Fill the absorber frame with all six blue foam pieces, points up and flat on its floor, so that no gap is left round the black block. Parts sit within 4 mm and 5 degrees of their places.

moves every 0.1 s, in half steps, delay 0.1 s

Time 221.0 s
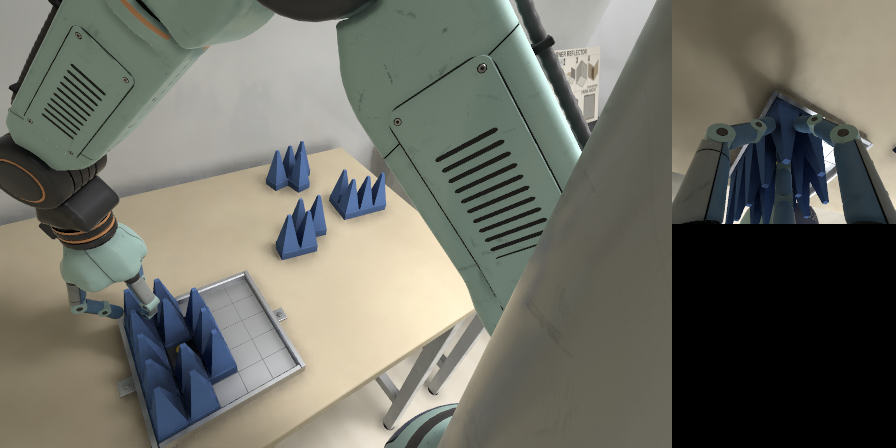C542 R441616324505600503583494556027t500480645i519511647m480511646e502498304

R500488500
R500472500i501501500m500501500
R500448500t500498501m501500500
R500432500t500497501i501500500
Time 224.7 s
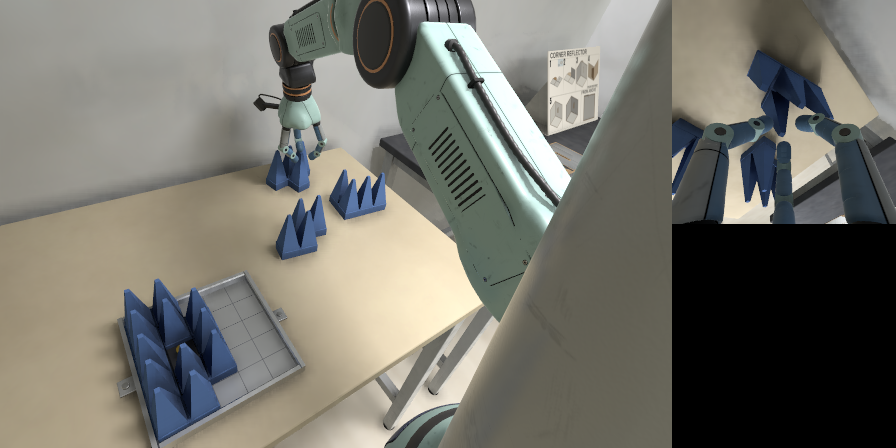C542 R497611433511599512568483571030t500477646i520512647m480512646e526523351

R500524500
R500516500
hold
hold
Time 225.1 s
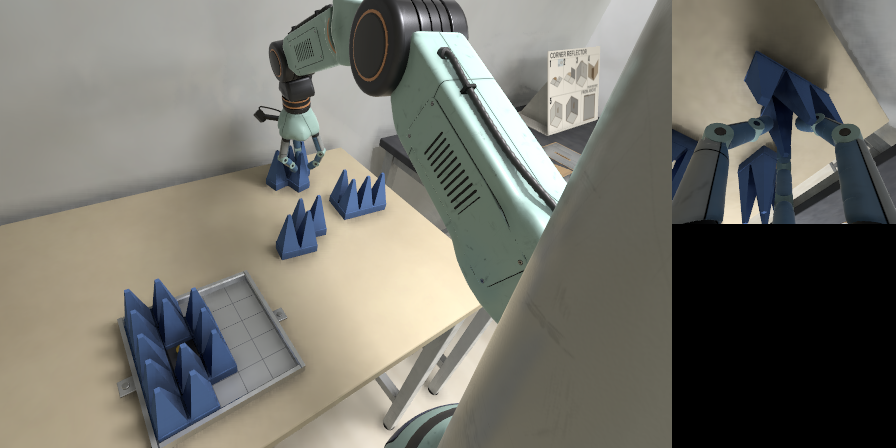C542 R497616433511599512568483571030t500477646i520512647m480512646e525525352

R500500500t500504500i496497500m503498500
hold
Rt500504500i496497500m503498500
Rt500504500i495497500m504498500
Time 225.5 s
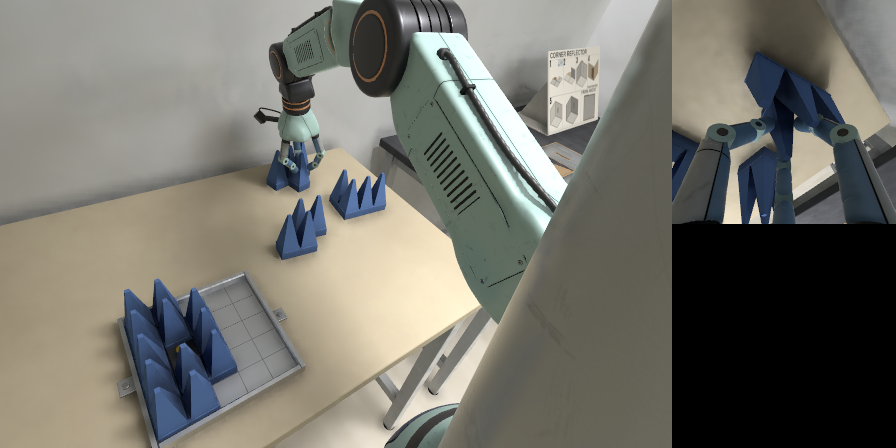C542 R497616433511599512568483571024t500480646i517510647m482510646e525525352

Rt500504501
Rt500501500i498499499m501500500
Rt500503498i494497497m504498498
Rt500506496i491495494m508495495
Ri491495495m508495496
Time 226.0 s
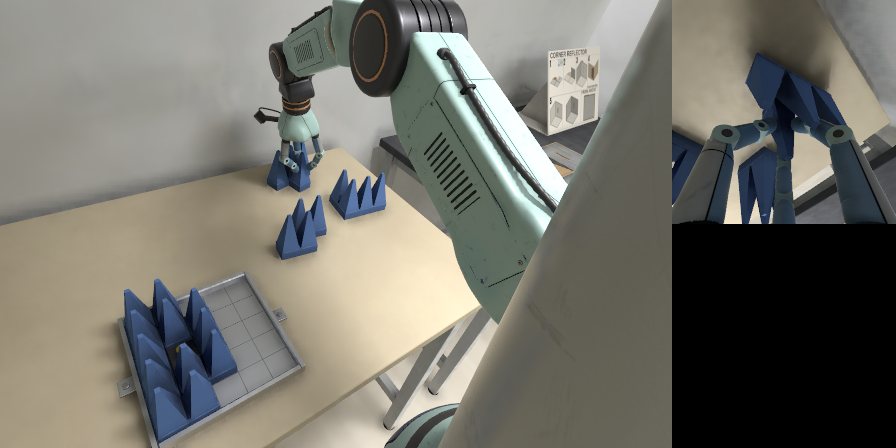C542 R497616433511599512568483571020t500482646i515509647m484509646e525525352

R500498500t500507496i490494494m510495495
R500492500t500511495i486492492m514493493
R500482500i485492492m515492492
R500468500
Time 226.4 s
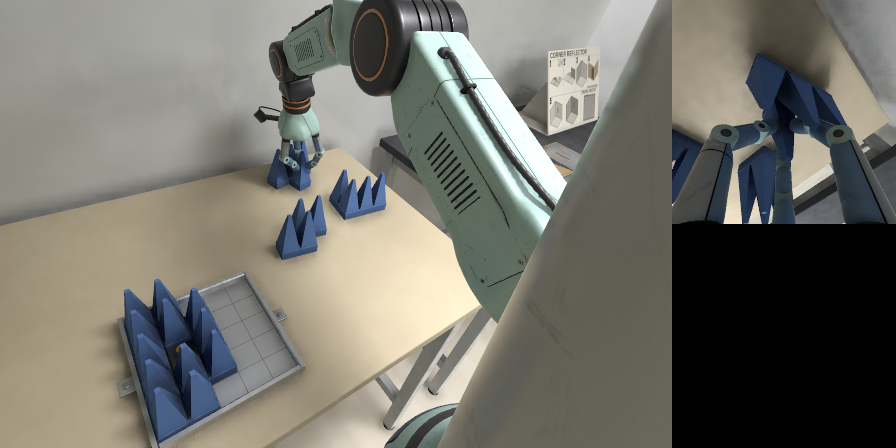C542 R497614433511599512568483571018t500483645i515508646m484508646e526524351

R500456500
R500454500i485492492
R499458498
R500470500
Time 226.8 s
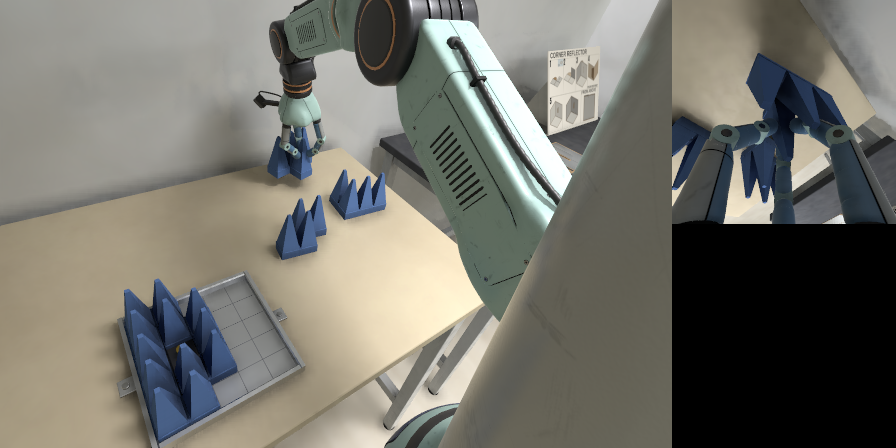C542 R497604432511599512568483571018t500483646i515508646m484508646e526520349

R500482500
R500492500
hold
hold
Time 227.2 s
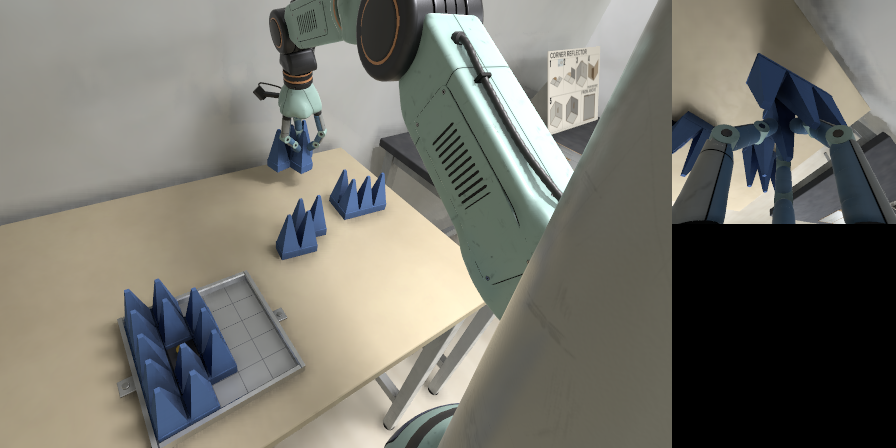C542 R497602432511599512568483571018t500483646i515508646m484508646e527519349

hold
R500488489500492500500
R497472473500484500500
R494446448500470500500
R494432428500456500500
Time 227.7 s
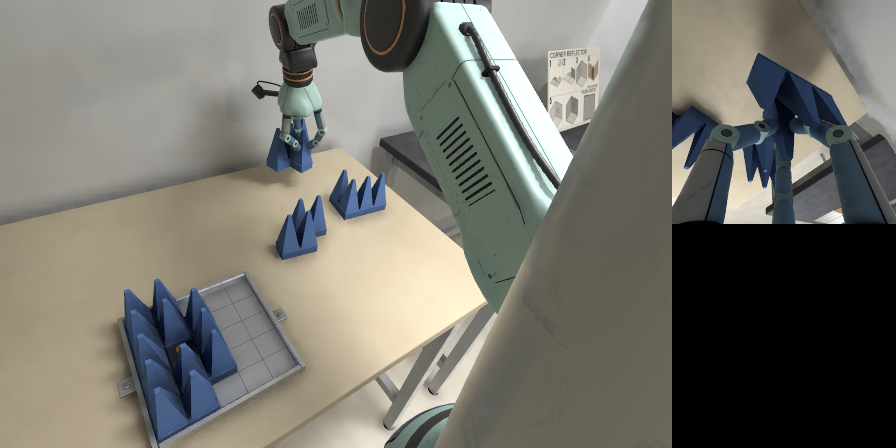C542 R496598428510599513561483577018t500483646i515508646m484508646e528510343

R493434411500442500500t500512494i483491490m517492490
R491450403498434501500t500514493i481490489m520491489
R490472401497428499500t500516492i478489487m521490487
R489490404497426499500
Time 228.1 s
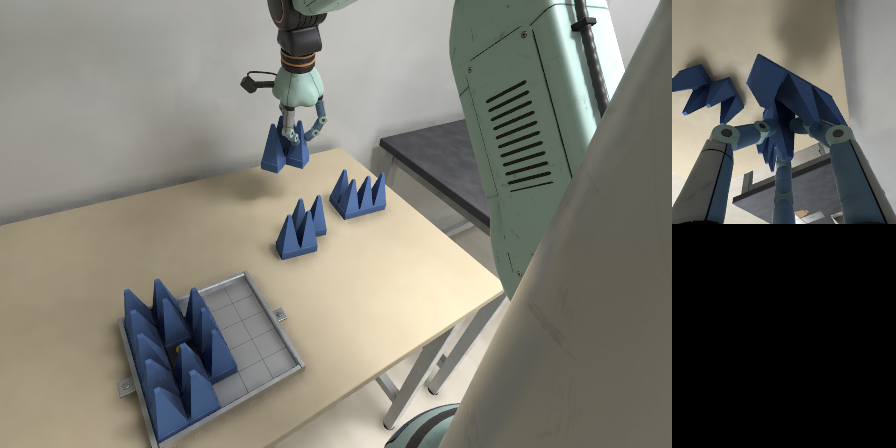C542 R495586409503598517522482596017t500484645i515508646m485508645e534491326

R490498401497426499500t500515492m521489487
R490500401498428501500
R490500401498428501500
R491500403497428499500
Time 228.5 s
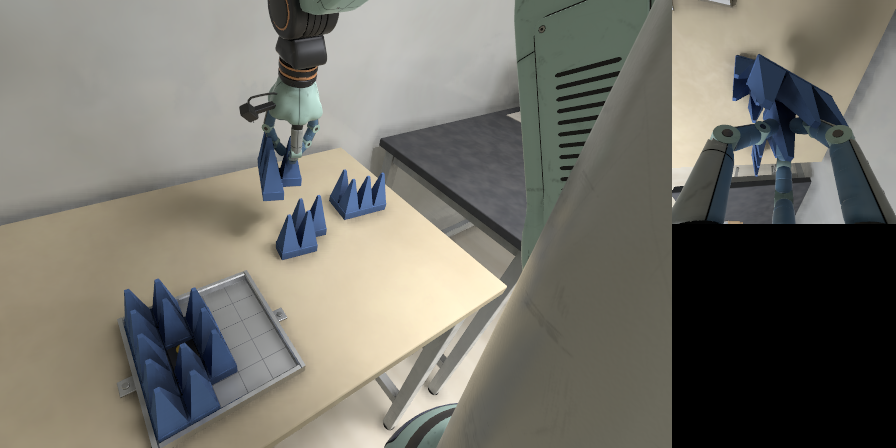C542 R492585387494598516467482593017t500485645i514508646m485508645e540481312

R491500403497426499500
R490500406497428499500
R489498404497426499500
R489498404497426499500
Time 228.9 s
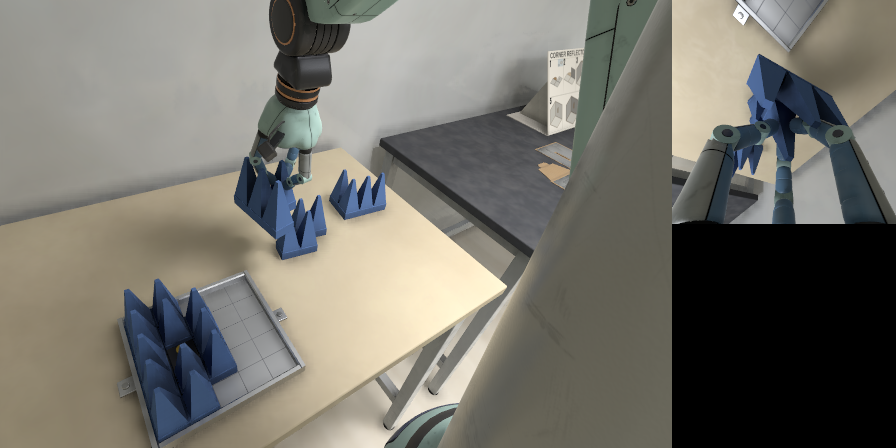C542 R490585365487599511423483561017t500485645i515508646m485508645e545476301

R489500402497426499500
R489500404497428499500
R489500404497426499500
R489500402497426499500
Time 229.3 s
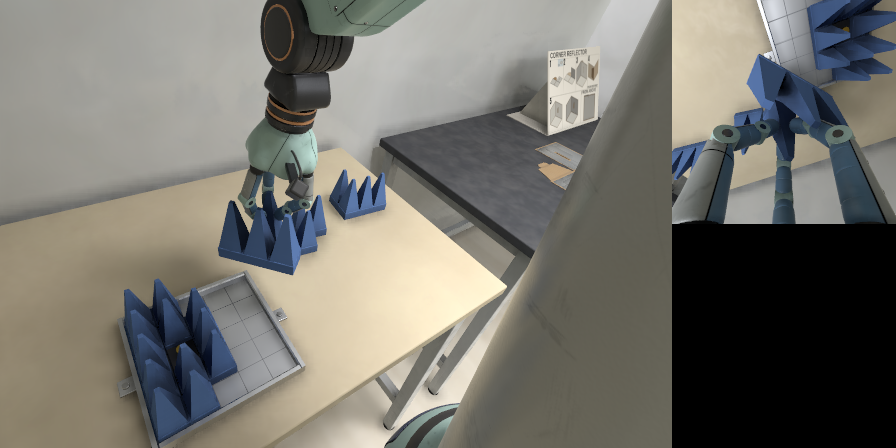C542 R488585344484599502402484510017t500485645i514508646m485508645e550473293

R487500403497430499500
R487500407498436501500
R490508419498446501500
R493518435497458499500
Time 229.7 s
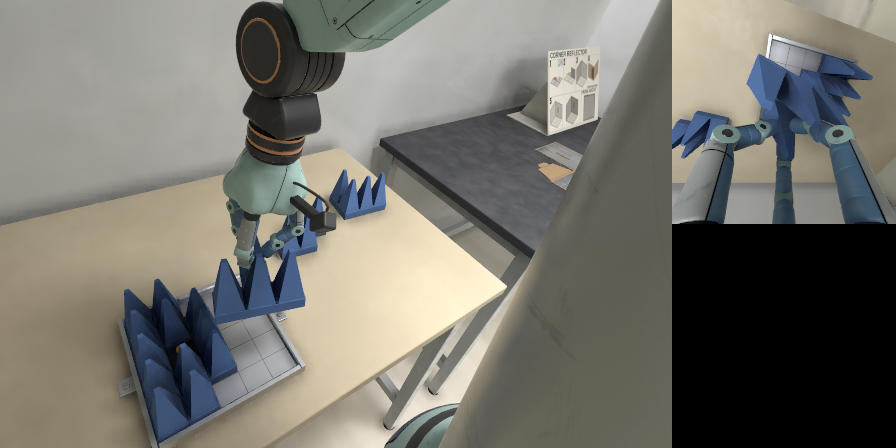C542 R486586322485599494409484461017t500485645i514508646m485508645e553472289

R493538461497476499500
R496556482498490501500
R499568494498496501500t500509496i484494492m516493492
R500566500t500510495i482493490m518492490
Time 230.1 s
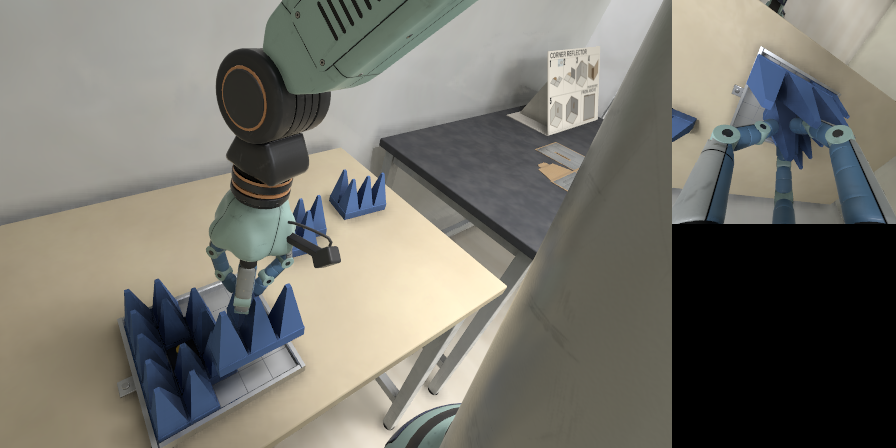C542 R485596315487599491417484447017t500485645i515508646m485508645e547473293

R500550500t500512494i479491489m520491489
R500528500t500514493i477490487m522490487
R502512499t500512494i480492489m519492489
Rt500509496i483494492m516494492
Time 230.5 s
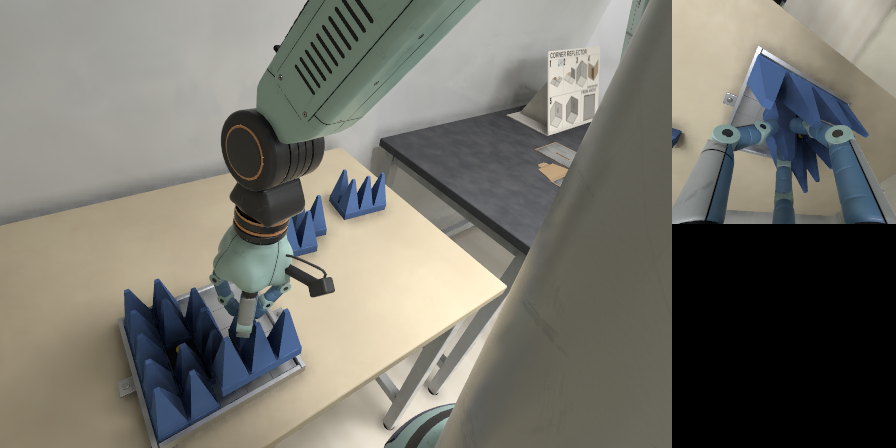C542 R485605315487599491417484447017t500485645i514508646m485508645e541475296

R500500500
Ri483494491
hold
hold
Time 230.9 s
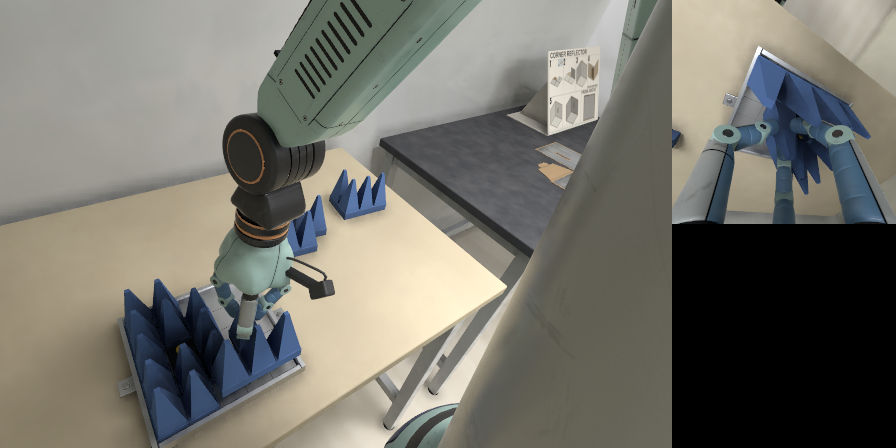C542 R485605315487599491417484447017t500485645i515508646m485509645e541475296

hold
R499508503497502499500
R498518505494502496500
R498520505
R499518503
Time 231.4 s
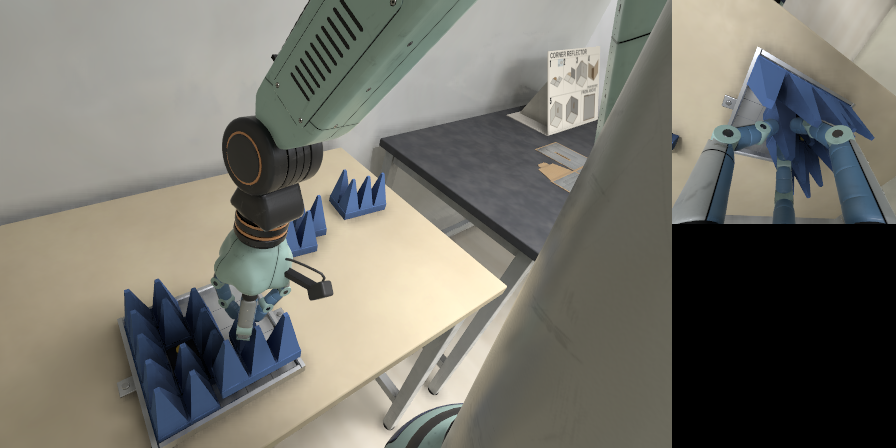C542 R485608316488599488416484448017t500485645i515508646m485509645e538477299

R500516500
R500514500
R496512500
R492508501
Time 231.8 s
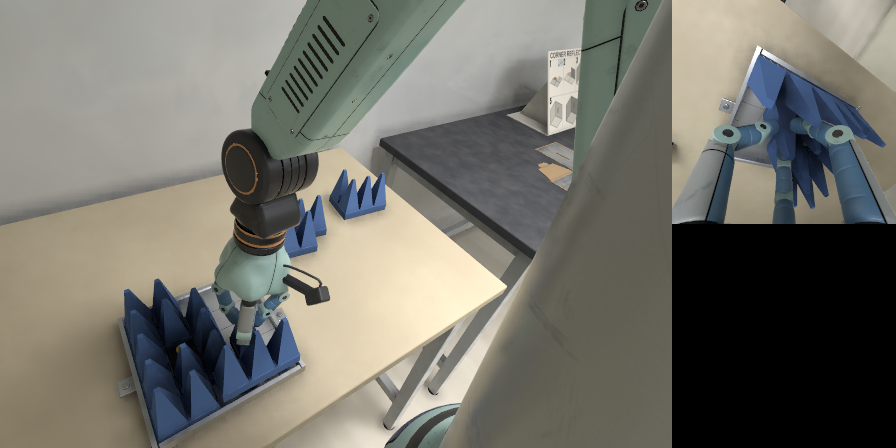C542 R485611316488599488416484448017t500485645i515508646m485509645e535478301

R494508501
R498510501
R502512499
R503514497t500508496i482495491
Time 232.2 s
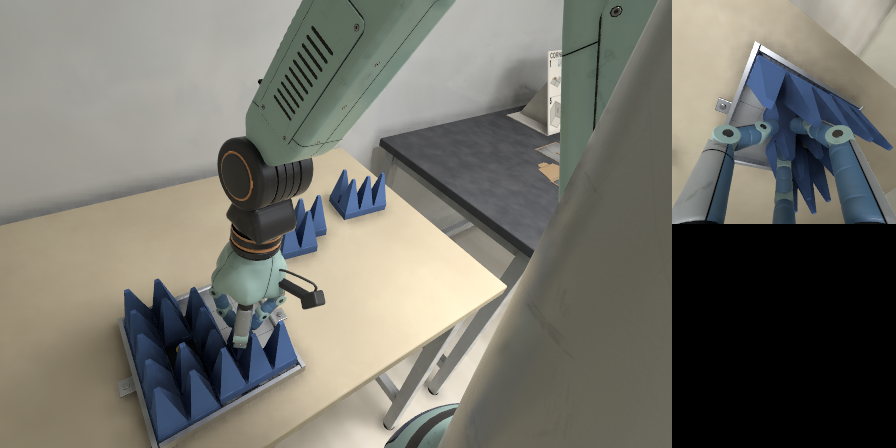C542 R484614316488599488416484448017t500485645i515508646m485509645e533479302

R501514497
R500510500
R500506500
Rt500509496i481494490m518493491
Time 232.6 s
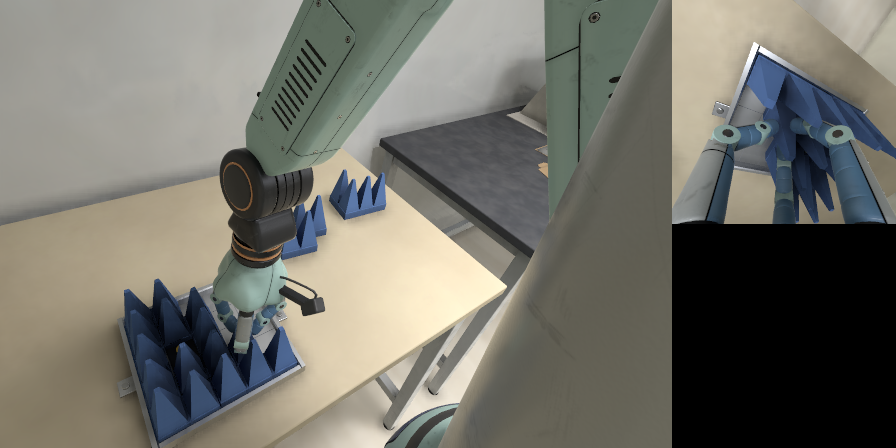C542 R484616315488599489416484448017t500485645i515509646m485509645e532480303

Rt500510495i479493488m520492489
Rt500512494i477491486m522491487
Rt500513493i476491485m523490486
hold
Rt500510495i481493490m518493490
Rt500503498i493498497m506497497
Rt500499500i501500500m499500500
Rt500497500i503501500m497502500
Rt500496500i503502500m497502500
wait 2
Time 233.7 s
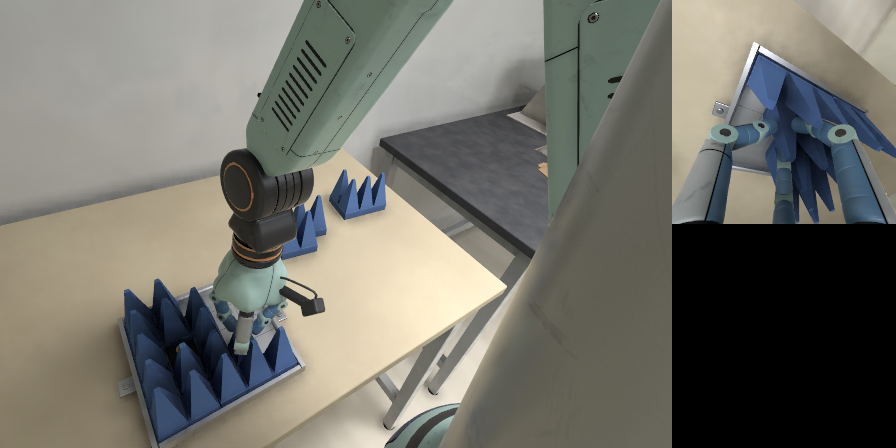C542 R484616315488599488416484448023t500482645i517510646m482511645e531480303

Ri502501500m501500500
R500498500m501500500
R500488500i501500500
R500472500
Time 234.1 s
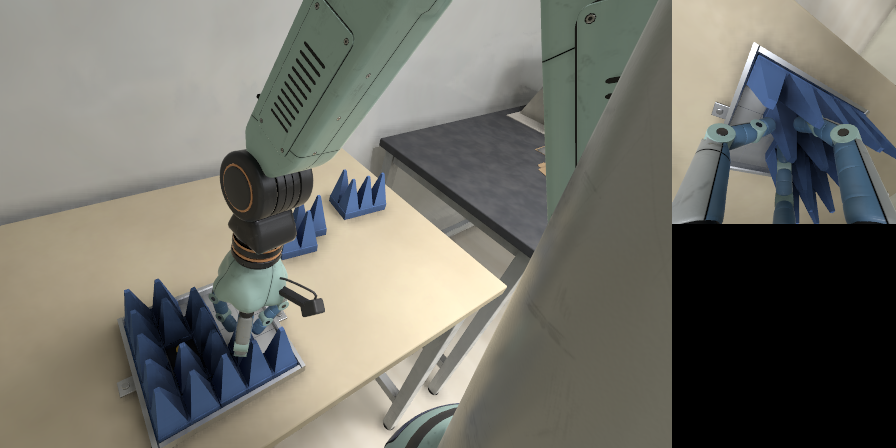C542 R484615315488599488416484448026t500481645i519511646m482511645e532480302

R501448502t500498500i501500500m499500500
R502430505500504500500t500497501i501501500m498500501
R506430519500512500500m498501501
R511446534500522500500t500498501
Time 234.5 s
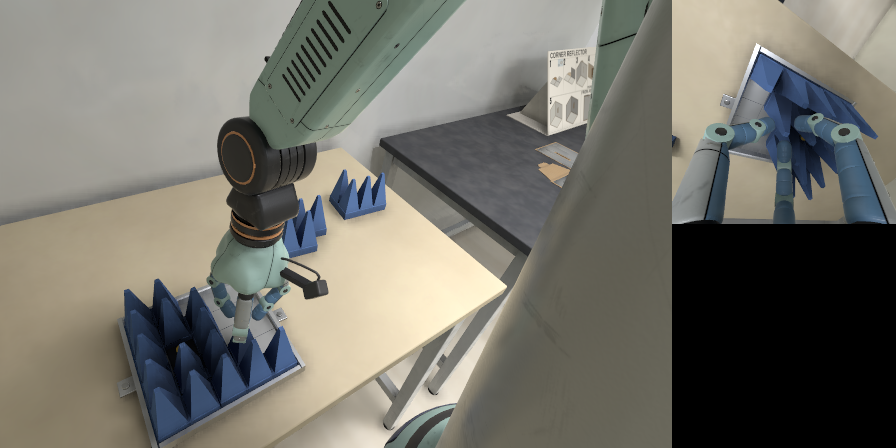C542 R484603316488599489415484450028t500479645i520511646m481511646e542475296

R518470555500538500500
R524488573500552500500
R527496584502564499500
R528500586502570499500
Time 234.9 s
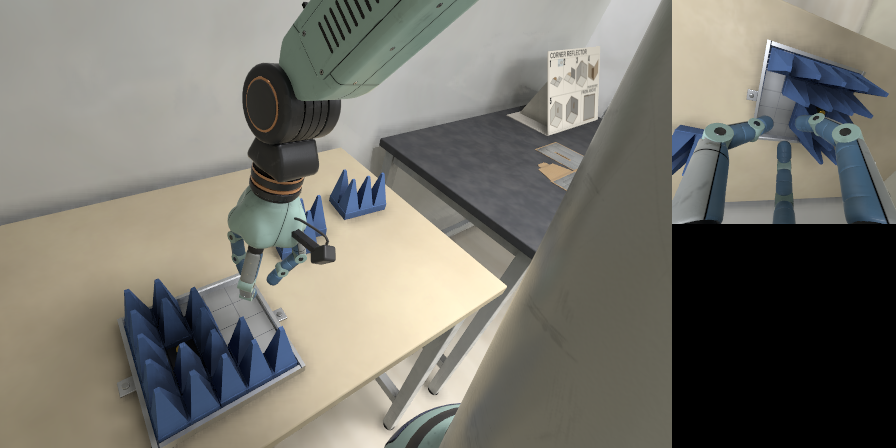C542 R489597330484599493404483479030t500477646i520512646m480512646e546474296

R528502586503574501500
R527502584503574501500
R528500586504574498500
R528500586504574498500
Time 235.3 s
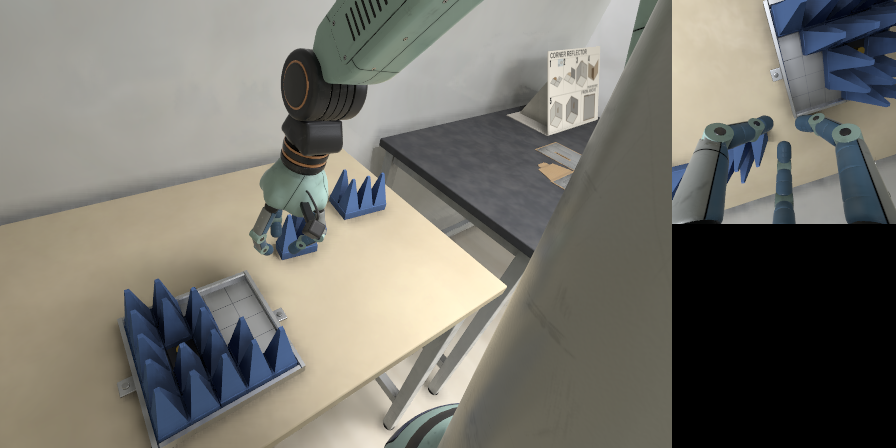C542 R495597349483599503408483534030t500477646i520512646m480512646e546475301

R527502584504572498500
R527504584504570498500
R525508581502562499500
R521516572502552499500
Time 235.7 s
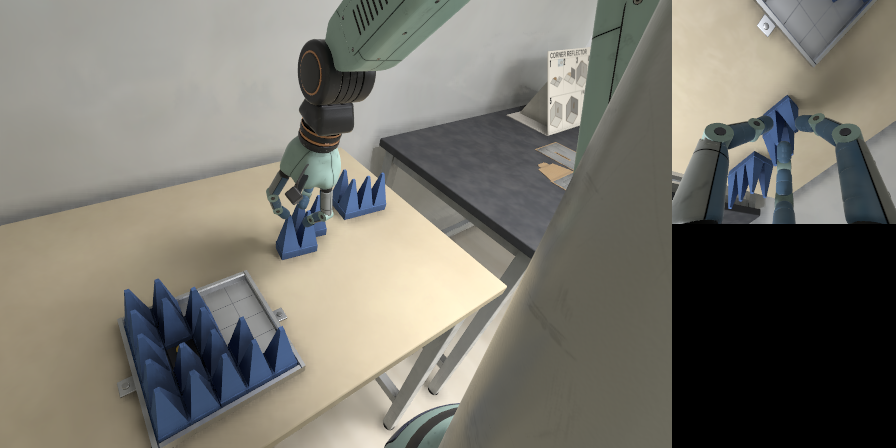C542 R501598368488599512438483577030t500477646i520512646m480512646e543478308

R515522553504534498500
R510522531504520498500
R506512513502510499500
R502502504
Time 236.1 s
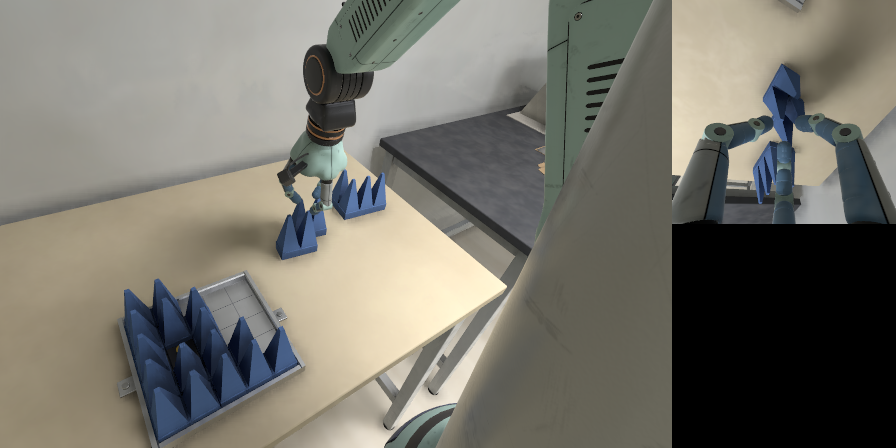C542 R504602378492599515457483589030t500477646i520512646m480512646e541481314

hold
hold
hold
R498514501
R498528501
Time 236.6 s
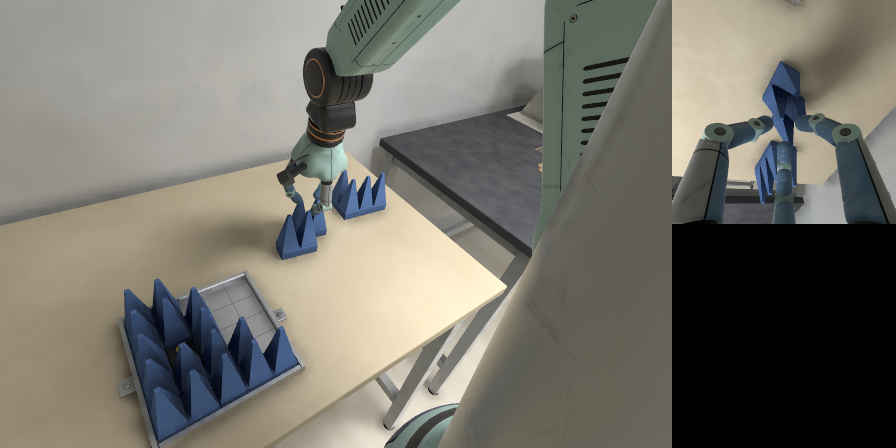C542 R504602378492598516458482589030t500477646i520512646m480512646e541482315

R500540500
R500544500
R502542499
R502536499
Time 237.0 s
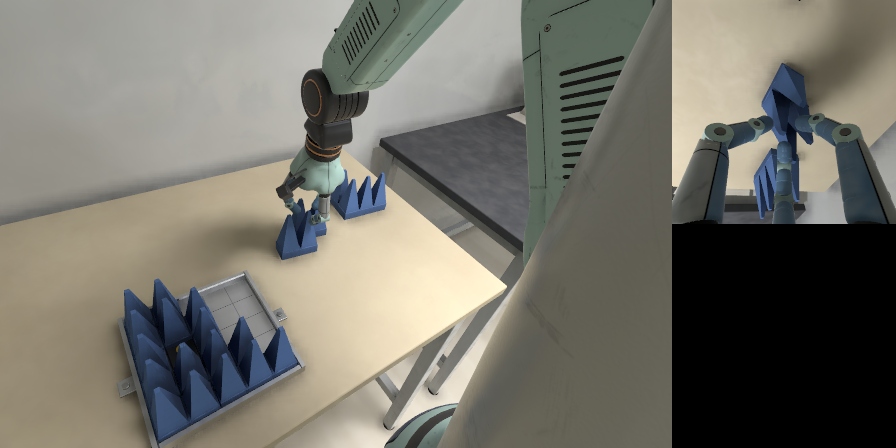C542 R504611378492598516458483589030t500477646i520512646m480512646e538485320

R500526500
R500516500
R500508500
hold
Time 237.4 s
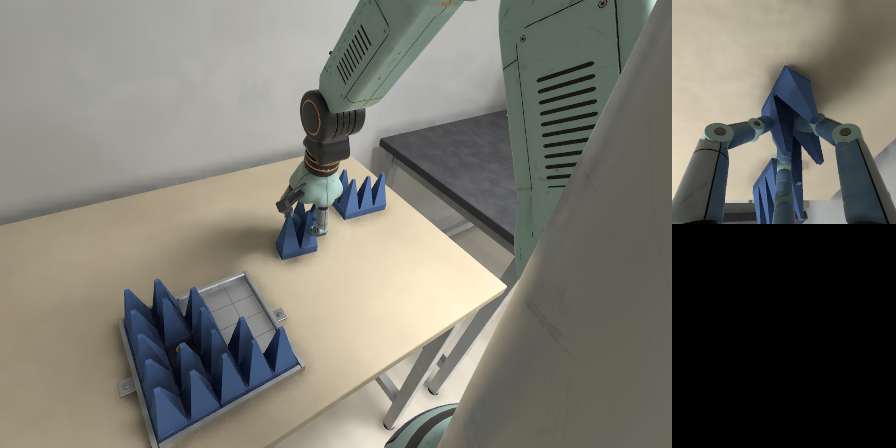C542 R504616378492598516458483589030t500477646i520512646m480512646e537487322

hold
Rt500504500i497498500m504498500
hold
Ri497498500m504497500
Rt500504500i496498500m504497500
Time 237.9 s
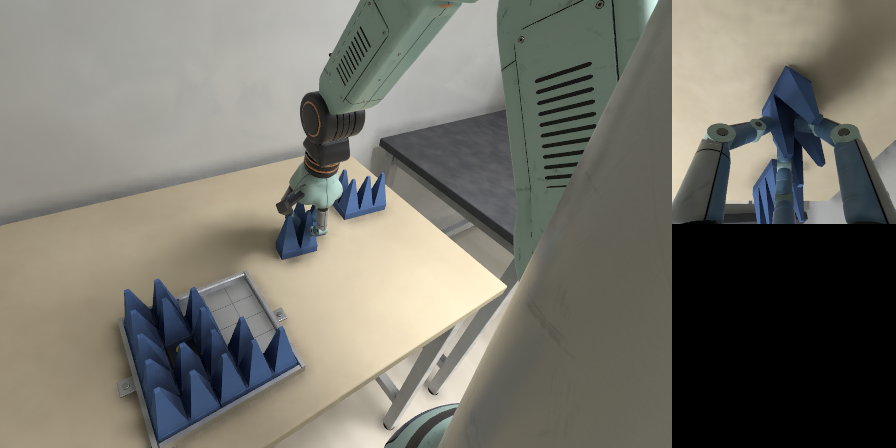C542 R504616378492598516458483589024t500480646i518511646m483510646e537487322

Rt500499500i501500500m504497500
Ri501500500m504498500
Rt500502499i496498498m503498498
Rt500507498i491495497m507496496
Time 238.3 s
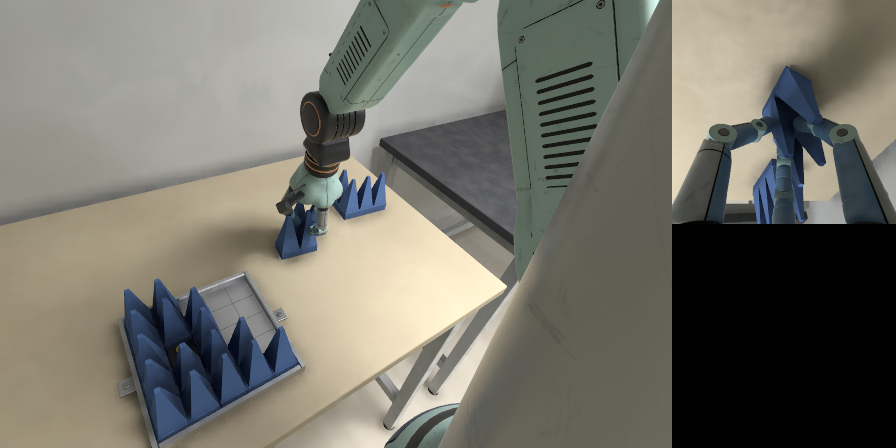C542 R504616378492598516458482589021t500481646i518510646m486508647e537487322

Rt500505499i494497498m503498498
Rt500505498i493496497m506497497
R500492500t500509496i487493494m511494494
R500482500t500513494i483490490m516491490
R500468500i482490490m516491490
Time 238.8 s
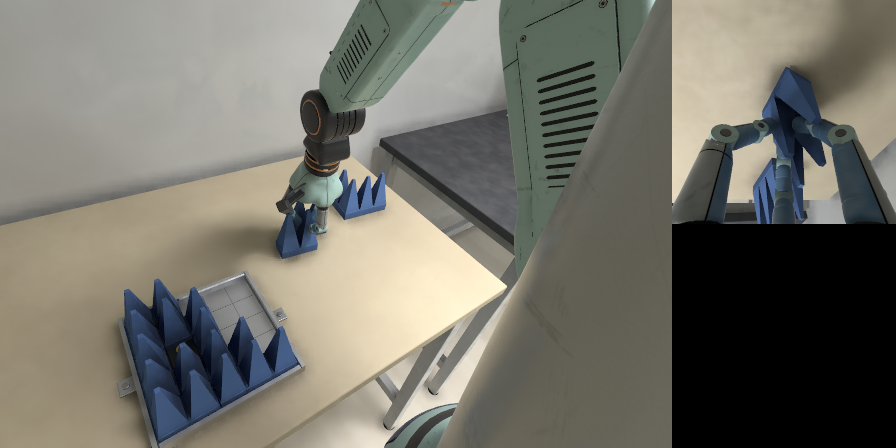C542 R504614378492598516458482589018t500483646i517509646m487507646e537486321

R500458500t500513494m517491490
R500454500i482490490
R500458500
R500470500t500514493i481490489
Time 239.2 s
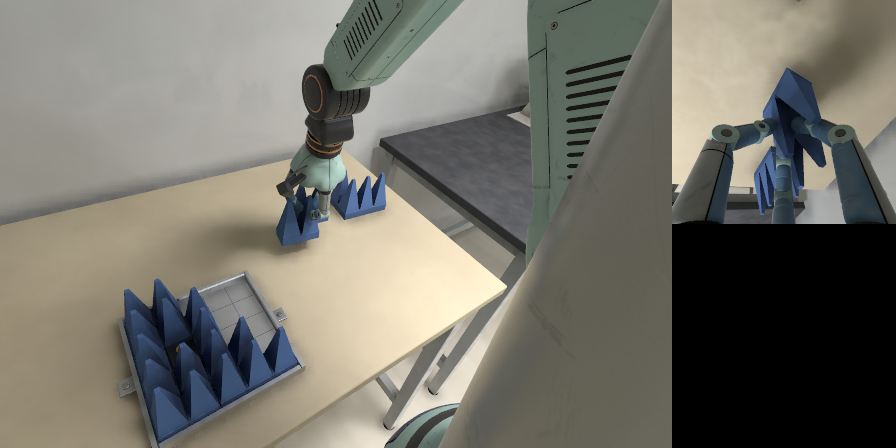C542 R504605378492598516458482589018t500483646i516509646m487507645e540482316

R500482500i480489489m518491489
R500492500i480489488
Rt500514493m519491489
Ri479489488
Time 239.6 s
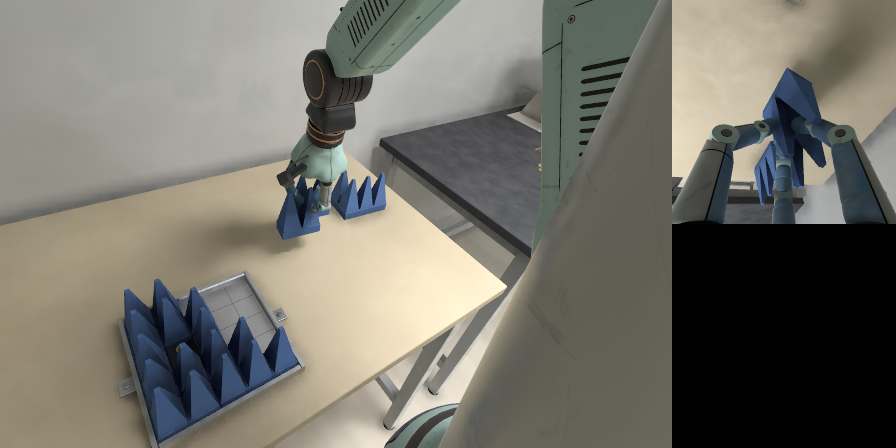C542 R504602378492598516458483589018t500483646i516509646m487507645e541482314

Rt500515492i479488487m520491488
hold
Ri478488486
R499500498t500516492i477488486m521490487
R497500493500494500500
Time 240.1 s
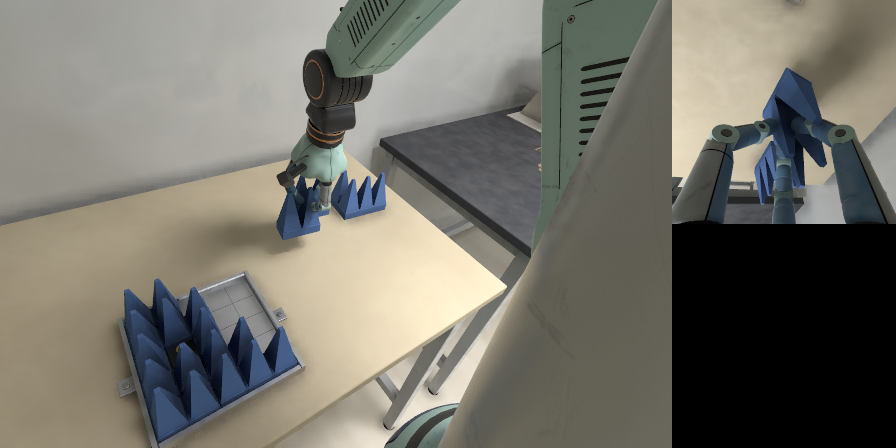C542 R504602378492598516458483589017t500484645i516509646m487507645e541482314

R493500485500486500500
R489500472500476500500
R486500458498462501500
R481498447498448501500
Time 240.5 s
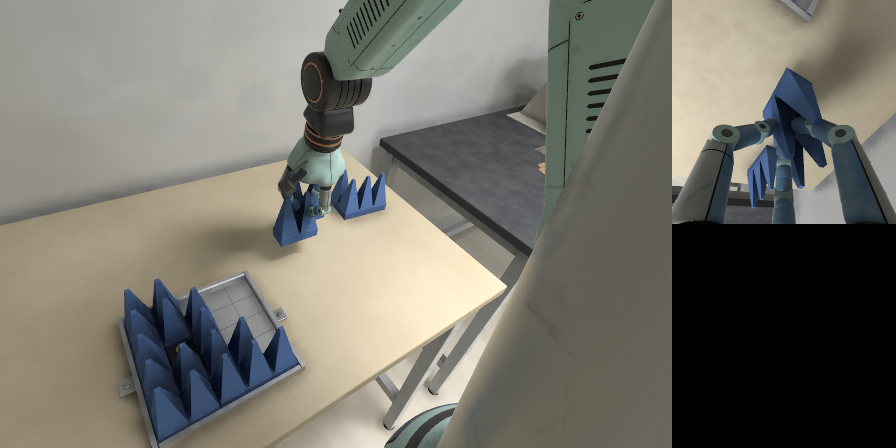C542 R502602372489598514442483580017t500484645i516509646m487507645e542480312

R480500441497438499500
R477500440499434498500
R477500440498432501500
R478500442498432501500
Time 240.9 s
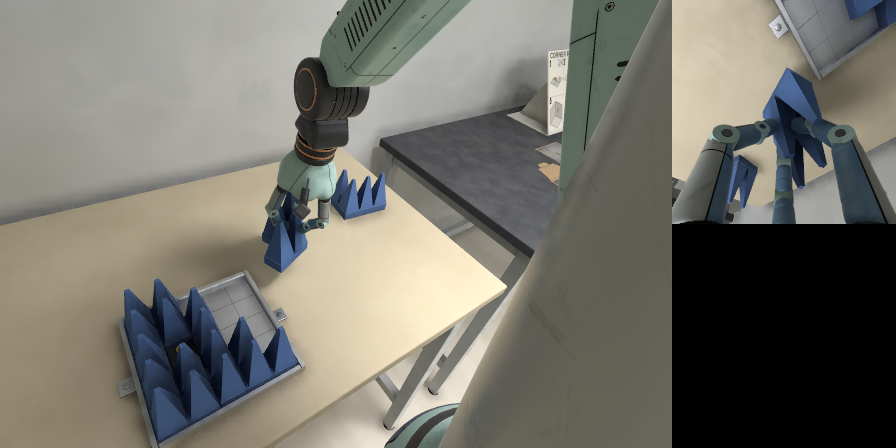C542 R497603359485599507411483543017t500484645i516509646m487507645e542478307

R478500442498432501500
R477500440497432499500
R477500440497432499500
R477500440497432499500
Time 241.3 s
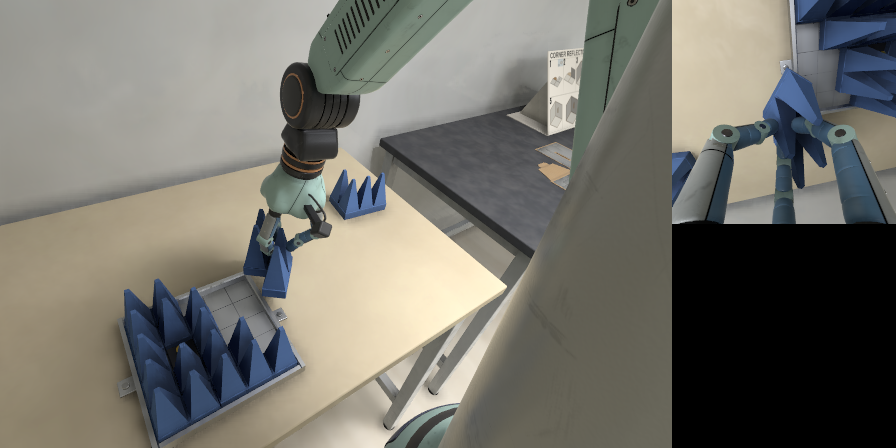C542 R491603344485599497402484486017t500484645i516509646m487507645e542477304

R478500442499434498500
R478500446500444500500i476489485m521491487
R480504452498456501500
R489510466498470501500
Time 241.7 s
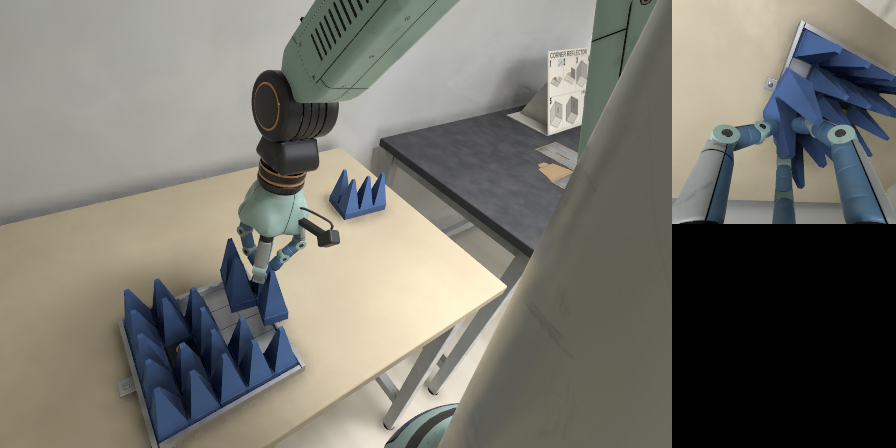C542 R487603333487599492414485452017t500484645i516510646m487508646e540477302

R494514481498482501500
R496510491
R499504498500498500500
hold
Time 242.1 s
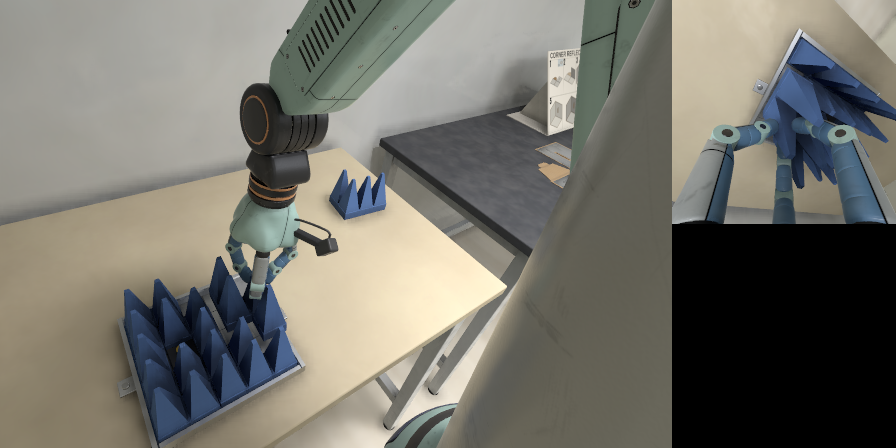C542 R486605331488599490418484445017t500484645i516510646m487508646e539477302

hold
hold
Rm522492487
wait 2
R499508503
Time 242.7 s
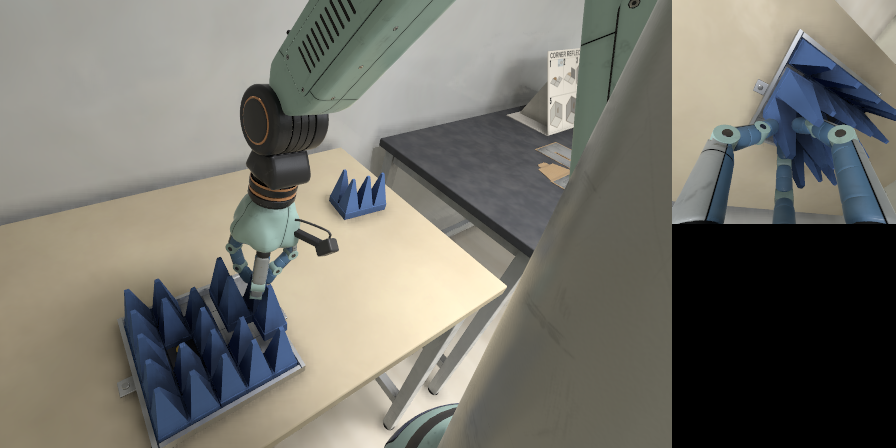C542 R487605331488599490418485445017t500485645i516510646m487508646e539477302

R499516503498498501500
R499520503
R501520502
R502518499
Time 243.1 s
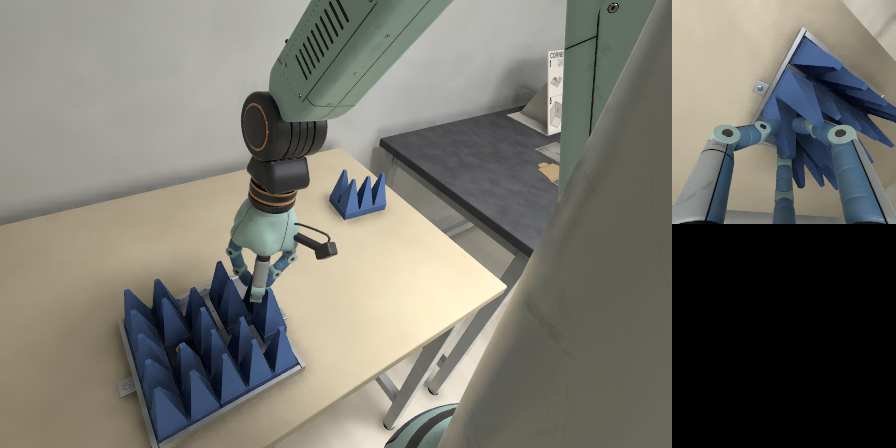C542 R486608331488599489418484444017t500485645i516510646m487508646e536479305

R500514500501500502500
R498508496t499514492i475489485
R498506495
R498508496
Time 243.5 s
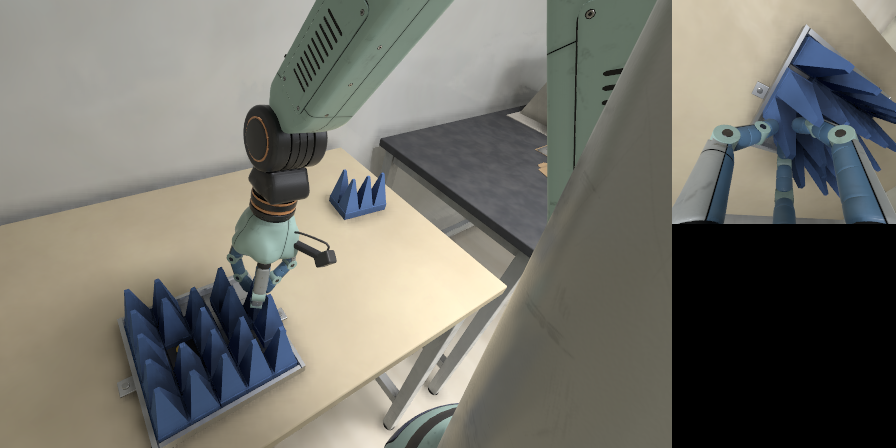C542 R486611331487599489419483444017t500485645i516510646m487508646e535480306

R499512498
R501514497
R505516496
R503514497
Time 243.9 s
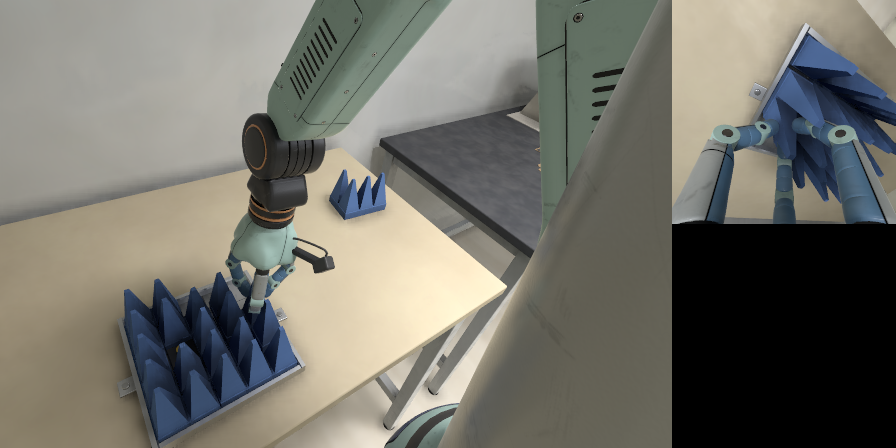C542 R486614330487599489419483444017t500485645i516510646m487508646e533481307

R500510500m522492488
Rt499513493m523492487
Rt499513493i475489485m521493488
hold
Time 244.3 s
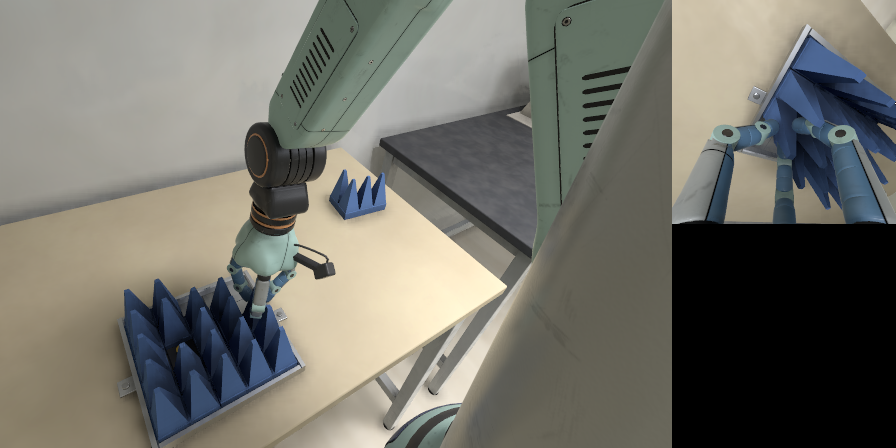C542 R486615330487599489419483444018t500485645i516511646m487508646e533481308

hold
Rt500507497i487494494m512496495
Rt500499500i499500500m501500500
Rt500498500i502501500m498501500
Rt500496500i503502500m497502500
hold
R500502500
Rm499501500
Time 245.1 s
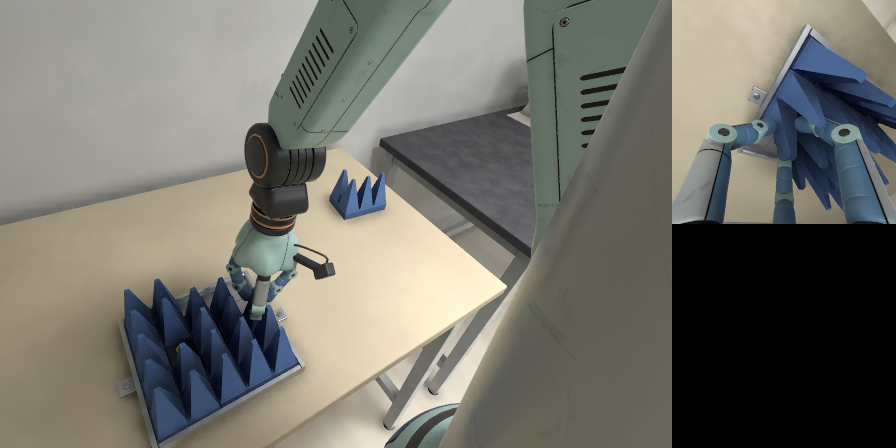C542 R486616330487599489419483444026t500481645i520513646m484510646e532482308

Rm498501500
R500494500t500498501i500499500m497501500
R500482500t500497501
R500460500t500497501m498501500
R500436500i501500500
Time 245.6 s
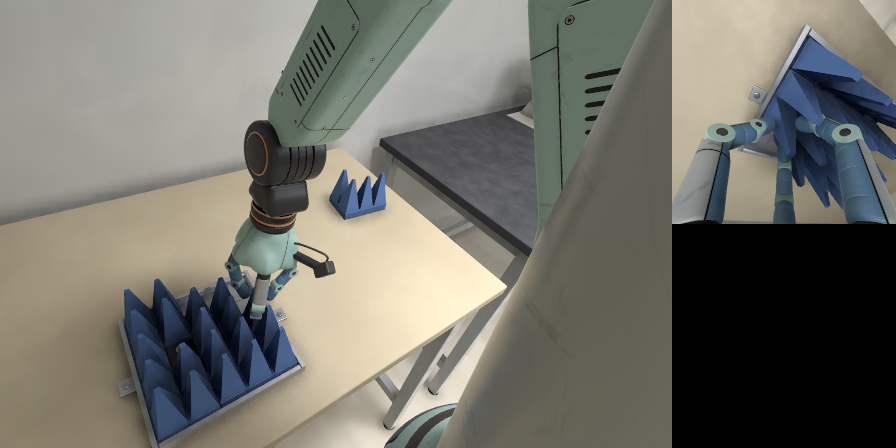C542 R486613330487599489419483444028t500479646i520512646m481511646e535480305

R504430505499504498500
R510438517499508498500t500499500
R523456540501518497500
R539478566501530497500
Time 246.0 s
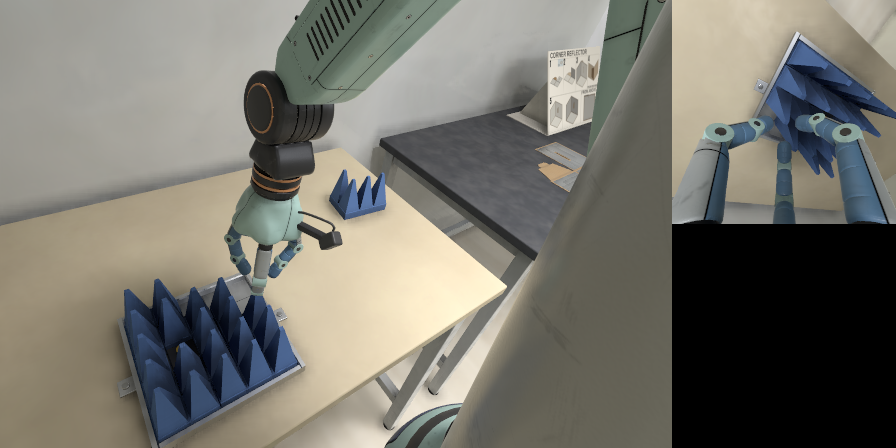C542 R488599333487599490416484448030t500477646i521512646m480512646e544475299

R549494585503544497500
R559500601504556494500
R563502605501564493500
R564500607501566493500
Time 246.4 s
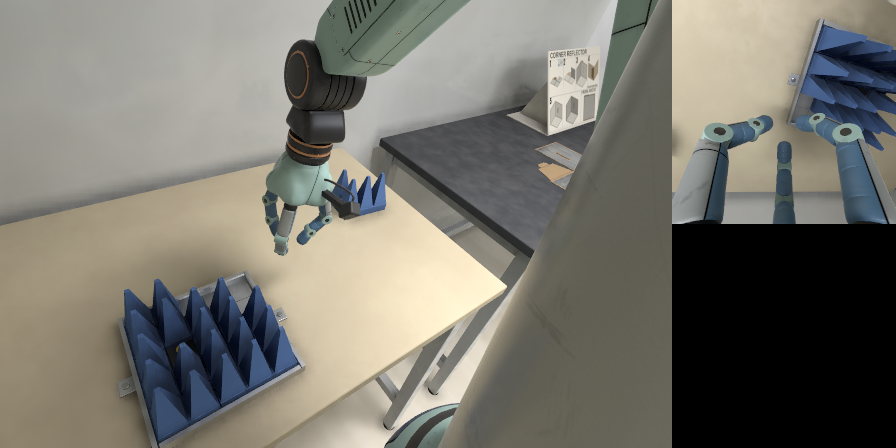C542 R500597352488599496403487482031t500477646i521512646m480512646e545477305

R564500607503566492500
R565502609502566490500
R565502609500568491500
R562502608501566493500
